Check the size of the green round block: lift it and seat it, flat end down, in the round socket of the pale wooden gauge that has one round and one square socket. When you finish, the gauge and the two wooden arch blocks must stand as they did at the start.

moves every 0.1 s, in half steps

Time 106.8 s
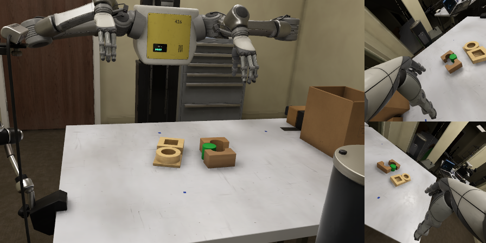C518 R438540549499600501528501404104t509490633i525612635m507613635r489613631e354530597 L557553553500600500471500596104t509510633i525388635m506387635r489387631e619511635

R501498503 L501498503
hold
Rr500489501
Rr499455493
Ri501500500r499436468
Rr500445443
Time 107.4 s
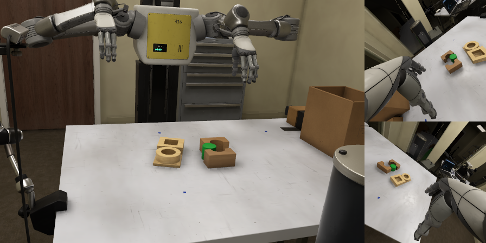C518 R438540549499600501528501404104t509490633i525612635m507613635r488569624e354530597 L557553553500600500471500596104t509510633i525388635m506387635r489387631e619511635

Rr501474448
hold
hold
R502498501500498500500t500502501i500499500
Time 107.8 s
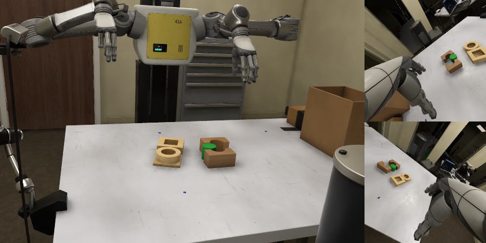C518 R438540549499600501528501404104t509490633i526612635m507613635r489543572e354530597 L557553553500600500471500596104t509510633i525388635m506387635r489387631e619511635

R514502496497490501500t501506501i500496501m500496500
R529506488495480503500t501509501i500493500m500493500
R542512480495474503500t502510500i500490500m500490500
R550516474495468503500t501507500i500490500m500489500
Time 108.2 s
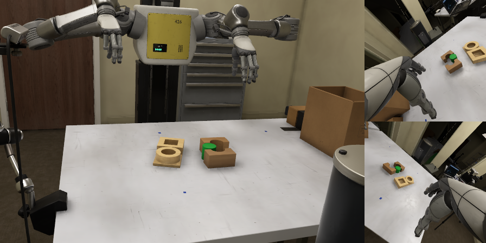C518 R442541547498600499538500407095t510496634i526606636m506608635r489543572e357532594 L557553553500600500471500596104t509510633i525388635m506387635r489387631e619511635

R563520468495466503500i500490500m500489500
R574522461493466502500t500502499i500490500m500489500
R586524456493466502500t501506500i500491500m500490500
R594526457493466502500t501509500i500496500m500495500
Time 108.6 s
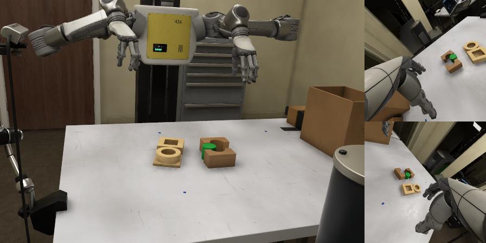C518 R458547538496600494562498421072t511504634i526592636m506592635r489543572e369538585 L557553553500600500471500596104t509510633i525388635m506387635r489387631e619511635

R598526458493466502500t501506500i500500499m501500500
R597526460492466499500t500507500i500495500m500495500r500501499
R591528458492464499500t500499500i500499500m500498500r500501500
R588532455493464502500t500502500
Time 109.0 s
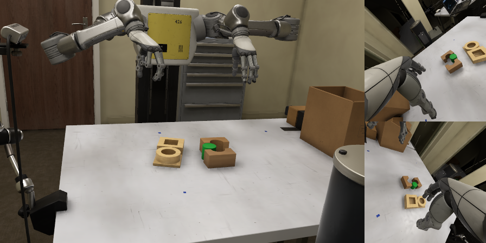C518 R478553528496599489579497439060t512511634i526588635m507588635r489544571e384542576 L557553553500600500471500596104t509510633i525388635m506387635r489387631e619511635

R586534455493466502500t500506500i500498500m500498500
R586534455492466499500t501517498i499492499m500493498r500500497
R586534455492466499500t500501500i500501500m500501500r500499500
R584534454493466502500i500503500
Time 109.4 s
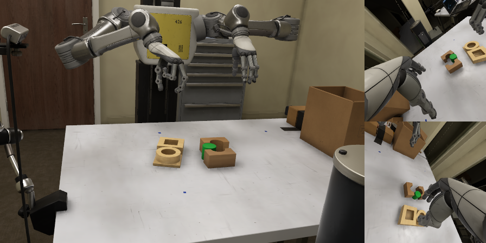C518 R494559519497599485591496458047t514521634i525584635m507584634r489544570e400544570 L558553553500600500471500596104t509510633i525388635m506387635r489387631e619511635

R585538452493466502500
R586542450492466499500
R584546456492466499500
R578548460491466501500
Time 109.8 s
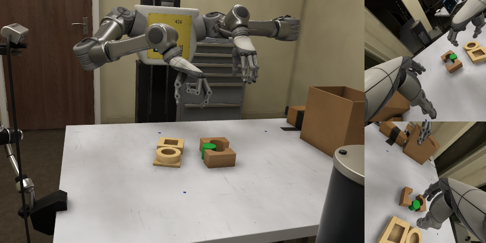C518 R514570507500598481599497486059t512513634i525588635m507589635r489543571e419542566 L558553553500600500471500596104t509510633i525388635m506387635r489387631e619511636

R567550467491466501500
R558550471493466502500
R546548475493466502500
R534546480493468502500
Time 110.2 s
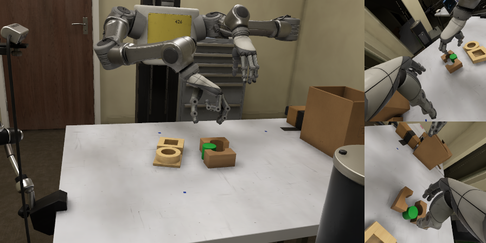C518 R528580500503597477599500511059t512513634i525589635m507589635r489543571e438540565 L558553553500600500471500596104t509510633i525388635m506387635r489387631e619511636

R521544486494472500500
R513538492494476500500
R505532497496486501500
R500524500
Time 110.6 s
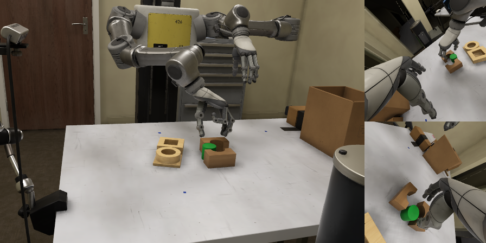C518 R531589497507596474596501528059t512513634i525589635m507589635r489543571e449539567 L558553553500600500471500596104t509510633i525388635m506387635r489387631e619511636

R497514503
R495504503500500500500
R497496503
hold
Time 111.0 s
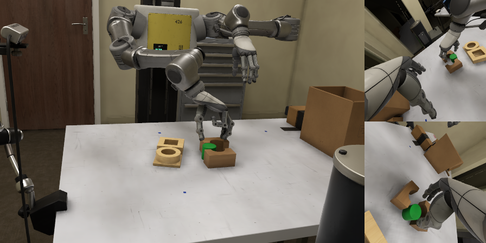C518 R531591497507596474596501528059t512513634i525589635m507589635r489543571e450539567 L558553553500600500471500596104t509510633i525388635m506387635r489387631e619511636

hold
hold
R496496505
R494494506
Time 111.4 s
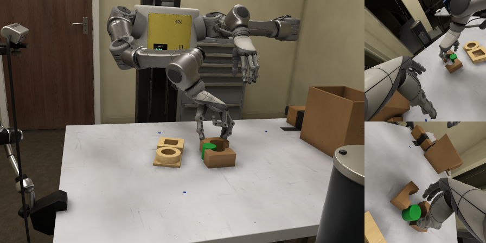C518 R531591497507596474596501528059t512513634i525589635m507589635r489543571e450539567 L558553553500600500471500596104t509510633i525388635m506387635r489387631e619511636

hold
hold
hold
R495504503
R491510503
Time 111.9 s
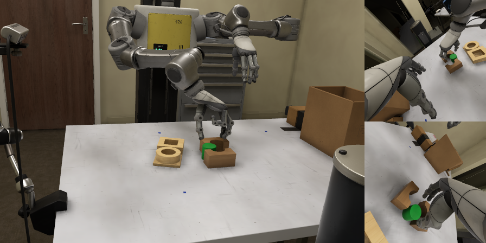C518 R531591497507596474596501528059t512513634i525589635m507589635r489543571e449540567 L558553553500600500471500596104t509510633i525388635m506387635r489387631e619511636

R489518503
R489524503
R492526504
R495524503t500502500i500498500m500498500
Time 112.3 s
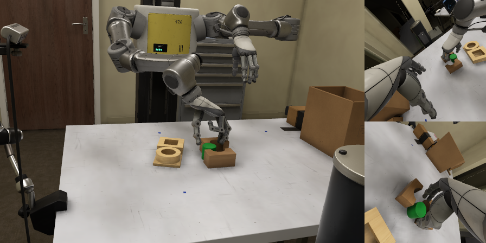C518 R529596497507596474596501528059t512513634i525589635m507589635r489543571e448542568 L558553553500600500471500596104t509510633i525388635m506387635r489387631e619511636

R495522503t501506500i500495500m500495500
R494518504t501509500i500491500m500491500
R494510504t502511500i500490500m500490500
R497504503t502511500i500489500m500489500
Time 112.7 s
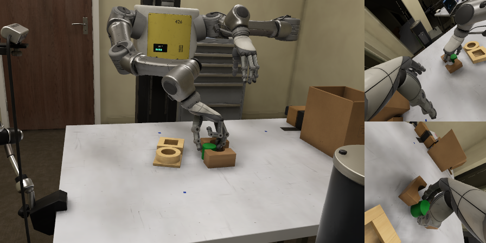C518 R529600497507596474596501528043t514521634i525580635m507581635r489543571e449544568 L558553553500600500471500596104t509510633i525388635m506387635r489387631e619511636

Rt500503499i500499500m500498499
Rt501515496i499495499m500493497r500501498
Rt502529491i498490497m500487495r500500497
Rt503534489i498485496m499484494r500500497
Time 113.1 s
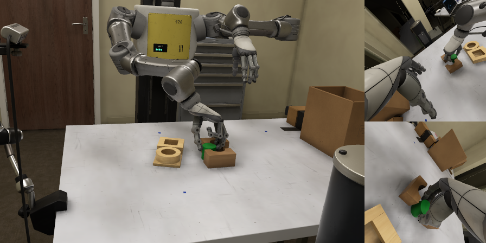C518 R529601497507596474596501528038t514524634i525578635m507580635r489544570e449544568 L558553553500600500471500596104t509510633i525388635m506387635r489387631e619511636

Rt503534489i498483496m499481494r500500497
R499490504t503533489r500500497
R501482504t502526493i499487497m500485496r500500497
R500466506t501524493i499489497m500487496r500501497
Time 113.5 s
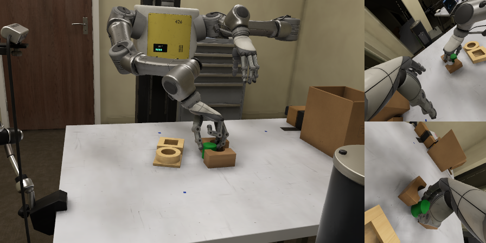C518 R529600497507596474596501528037t514525634i525577635m506579635r489543566e449544568 L558553553500600500471500596104t509510633i525388635m506387635r489387631e619511636

R498454508t501524493r500501497
R496446505t501524494r500501497
R497448503t501524494i499489498r500501497
R499456502t501524494
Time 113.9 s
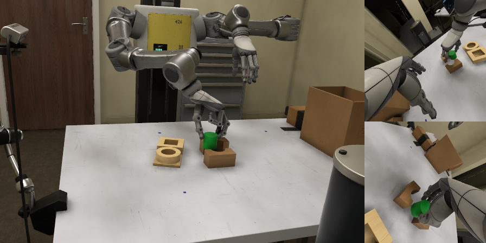C518 R529591497507596474596501528037t514524634i525577635m506579635r489545563e446541567 L558553553500600500471500596104t509510633i525388635m506387635r489387631e619511636

R497468501t501524494r500501498
R497482503t501524493r500501499
Rt501524493r500501499
Rt501524493
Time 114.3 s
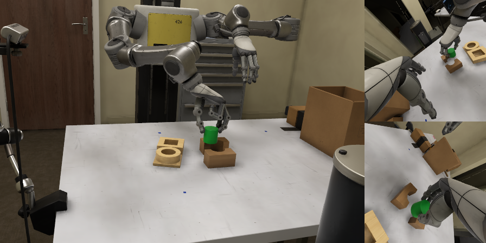C518 R529586497507596474596501528037t514524634i526577635m506579635r489546560e445539566 L558553553500600500471500596104t509510633i525388635m506387635r489387631e619511636

Rt501524493
Rt501524494
Rt501524494
R490492499499506502500t501524494
R477482494499514508500t500524493
R460478487500522513500t500524493e482482492
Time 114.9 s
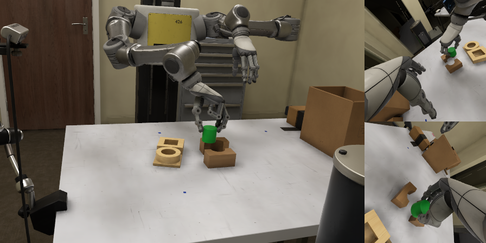C518 R527584496503597474597503524037t514524634i526577635m506579635r489546560e444539566 L558553553500600500471500596104t509510633i525388635m506387635r489387631e619511636

R445480482501528517500t501526493i498488497m500486496e475480492
R433488478501532517500t501529491i498487496m500484495e471486493
R426494474500532519500t502532490i498485496m500482494
R428502474500532519500t502534489i498484496
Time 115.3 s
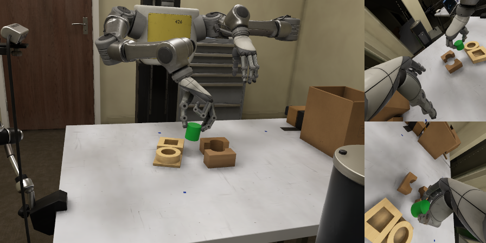C518 R513582492485596476599516502037t514524634i526576635m506579635r489546560e436536564 L558553553500600500471500596104t509510633i525388635m506387635r489387631e619511636

R440508478500532519500t502534489
R452514484501530517500t502534489
R466518487499526516500t501531490i498486496m500484494
R478518491498518512500t501533489i498485496m500482494
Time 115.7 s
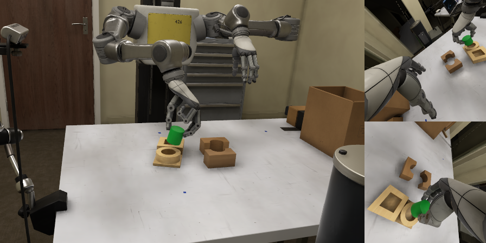C518 R503585488471594481595526483037t514524634i526576635m506579635r489546560e435535564 L558553553500600500471500596104t509510633i525388635m506387635r489387631e619511636

R489516496t501529491i498487497m500484495
R493510502t500527492i499488497m500485495
Rt500522494i499491498m500488496
Rt499522494
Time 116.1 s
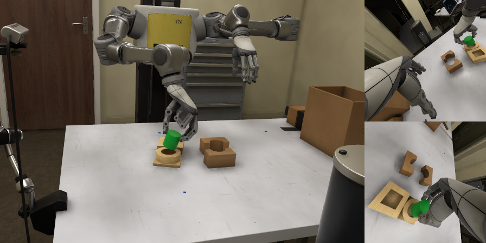C518 R501588487466592482593530478037t514524634i526576635m507579635r489546560e435536564 L558553553500600500471500596104t509510633i525388635m506387635r489387631e619511636

Rt499522494
Rt500522494
Rt500523494i498490498m499487496
Rt500524494
R499498502t500524494
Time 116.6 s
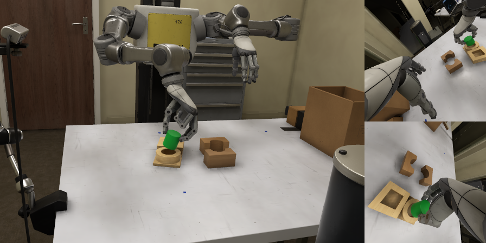C518 R501588487466592482593530478037t514524634i526577635m506579635r489546560e435536564 L558553553500600500471500596104t509510633i525388635m506387635r489387631e619511636

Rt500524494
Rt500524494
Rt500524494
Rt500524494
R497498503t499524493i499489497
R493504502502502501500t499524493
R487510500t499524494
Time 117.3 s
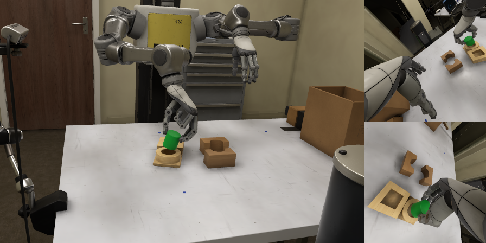C518 R501588487466592483593530478037t514524634i526576635m506579635r489546560e436536564 L558553553500600500471500596104t509510633i525388635m506387635r489387631e619511636

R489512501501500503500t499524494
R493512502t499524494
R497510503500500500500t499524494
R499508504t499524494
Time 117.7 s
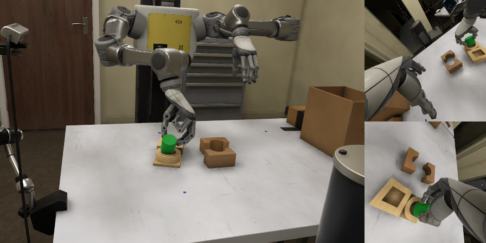C518 R499591486465592484592531478016t517538631i525569633m506571633r489546560e436537564 L558553553500600500471500596104t509510633i525388635m506387635r489387631e619511636

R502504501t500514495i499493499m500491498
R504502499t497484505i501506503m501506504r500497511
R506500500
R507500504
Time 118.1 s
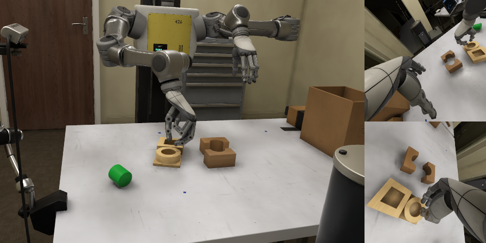C518 R500592486465592484592531477011t517541631i525567634m507568634r489544565e438538565 L558553553500600500471500596104t509510633i525388635m506387635r489387631e619511636

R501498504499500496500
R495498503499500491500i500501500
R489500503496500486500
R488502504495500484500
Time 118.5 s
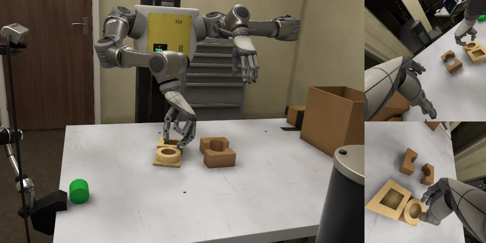C518 R500593486470594482594526477028t515529634i525572635m507573636r489543571e434540565 L558553553500600500471500596104t509510633i525388635m506387635r489387631e619511636

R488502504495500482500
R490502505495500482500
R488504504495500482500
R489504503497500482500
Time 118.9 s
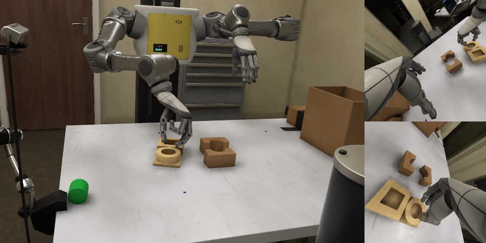C518 R499594487482596479596513476028t515529634i525573635m507573636r489543571e425545566 L558553553500600500471500596104t509510633i525388635m506387635r489387631e619511636

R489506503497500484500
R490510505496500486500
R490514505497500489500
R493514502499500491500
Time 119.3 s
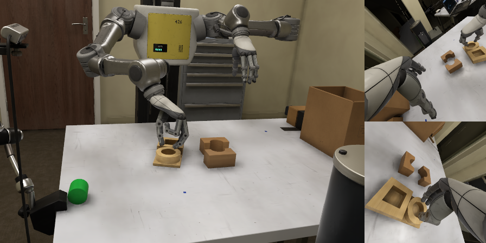C518 R497596487492597477597503476028t515529634i525573635m507573636r489543571e418549568 L558553553500600500471500596104t509510633i525388635m506387635r489387631e619511636

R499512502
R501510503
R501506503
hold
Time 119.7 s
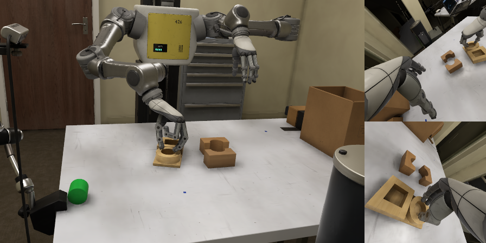C518 R497598487494597477597500476028t515529634i525572635m507573636r489543571e418551569 L558553553500600500471500596104t509510633i525388635m506387635r489387631e619511636

hold
R499490504501508492500t500499500i500502500m500501500
R499480504501518485500t499495500i500506500m500505500
R495472503501524479500t499492500i500509500m500508500
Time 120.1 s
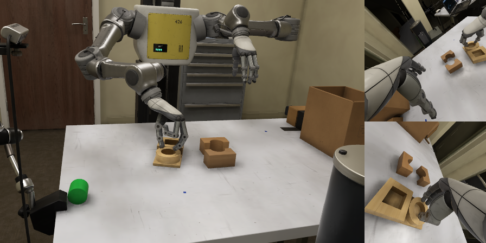C518 R497597487497597477595496470031t515528634i525574635m507574636r489543571e416552570 L558553553500600500471500596104t509510633i525388635m506387635r489387631e619511636

R494470500499526477500t498489500i500510500m500510500e473518512
R490468499500528475500t498489500i500510500m500511500
R488462498500530475500t498489500i500510500m500511500
R483458494502530475500t498489500i500511500m500511500
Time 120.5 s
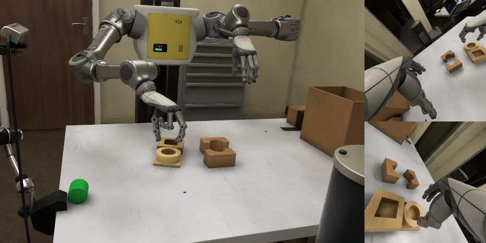C518 R496590486510597476585480452056t513515634i525587635m507587636r489543571e409557573 L558553553500600500471500596104t509510633i525388635m506387635r489387631e619511636

R480452491502530475500t499491500i500509500m500509500
R474450489500530475500i500506500
R470452488500528475500
R467454485500528475500
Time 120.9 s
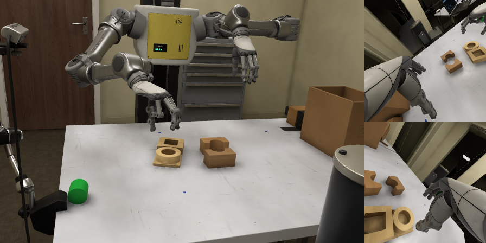C518 R491580484522594474568466435074t511506634i525596635m507596636r489543571e405562577 L557553553500600500471500596104t509510633i525388635m506387635r489387631e619511636

R465454484500530475500
R459456483502530475500
R454458479502530475500
R456462475499530477500
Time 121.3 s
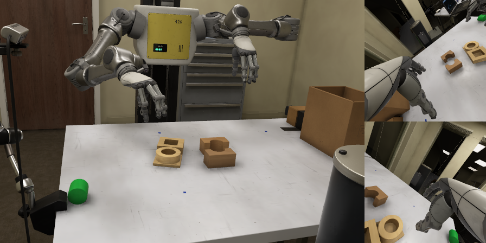C518 R484572480532590470548457424074t511506634i525596635m507596636r489543571e403567580 L557553553500600500471500596104t509510633i525388635m506387635r489387631e619511636

R460466474499530477500
R459468472499528477500
R455468471500530475500
R455470471500530475500
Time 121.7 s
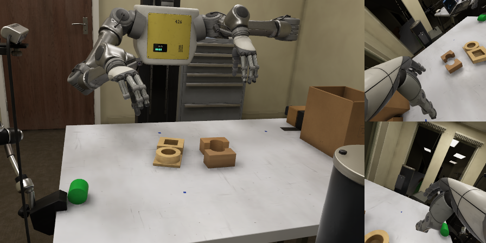C518 R474564473541583461519450415074t511506634i525596635m507596636r489543571e406571583 L557553553500600500471500596104t509510633i525388635m506387635r489387631e619511636

R456474469499530477500
R456476462499530477500
R454478460501530477500
R457480459501530477500
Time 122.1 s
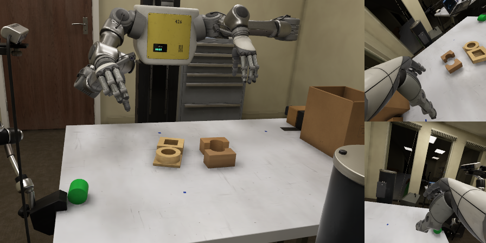C518 R465559465546575452492450414074t511506634i525596635m507596636r489543571e412574583 L557553553500600500471500596104t509510633i525388635m506387635r489387631e619511636

R459480457500530475500
R461480458500530475500
R461482460499532477500
R462484460499532477500
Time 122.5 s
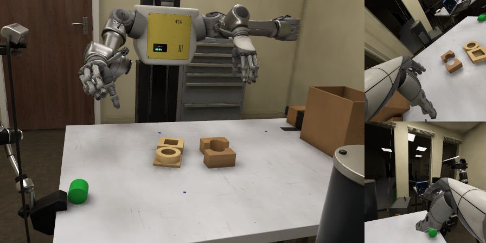C518 R456555456548567443465455418074t511506634i525596635m507596636r489543571e421574581 L557553553500600500471500596104t509510633i525388635m506387635r489387631e619511636

R466486462499532477500
R472488463501530477500
R476490463501530477500
R478492463500530475500
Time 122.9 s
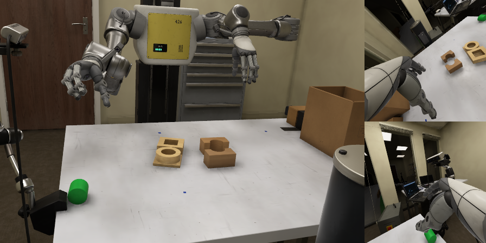C518 R449552447546559433441464428074t511506634i525596635m507596636r489543571e432570578 L557553553500600500471500596104t509510633i525388635m506387635r489387631e619511636

R482494465500532475500e549462480
R485494470501532477500
R490494473501530477500
R493496477499530477500
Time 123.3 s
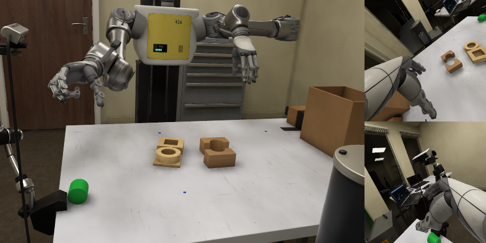C518 R445551439540551424421477443074t511506634i525596635m507596636r489543571e440562575 L558553553500600500471500596104t509510633i525388635m506387635r489387631e619511636

R495498477499530477500
R496498480502530475500
R495496484502530475500
R496496488501528479500
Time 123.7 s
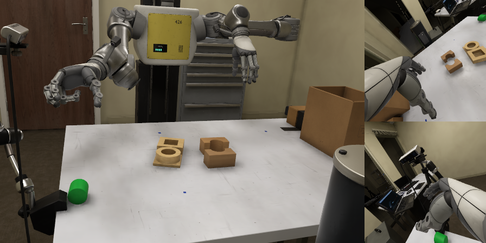C518 R444551434532545417408493461074t511506634i525596635m507596636r489543571e445552571 L558553553500600500471500596104t509510633i525388635m506387635r489387631e619511636

R494496492499522483500
R497496497501512490500
R499498502501504496500
hold
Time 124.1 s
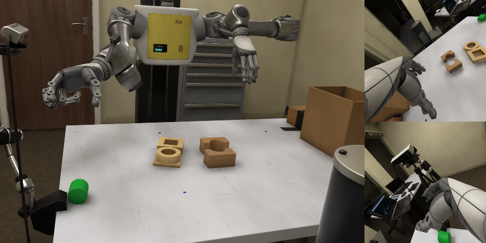C518 R443551432526543414404500471074t511506634i525596635m507596636r489543571e446546568 L558553553500600500471500596104t509510633i525388635m506387635r489387631e619511636

R498496506
hold
hold
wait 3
R500496506
